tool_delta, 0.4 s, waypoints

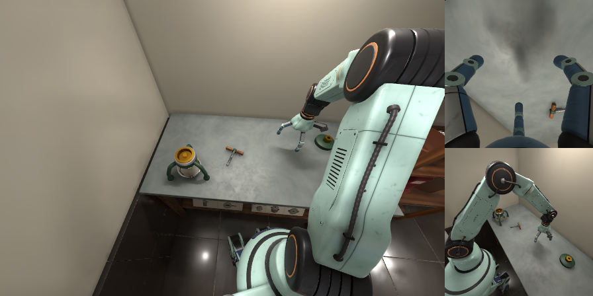R 359 588 476, -1 100 0, -87 -1 -50, 128, tips 0 -72 146, 62 36 146, -62 36 146. Base. Camera 700, 0 82 57, 100 0 0

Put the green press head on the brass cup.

R548355520501500500501t500500500i500501500m500500499 B500500500
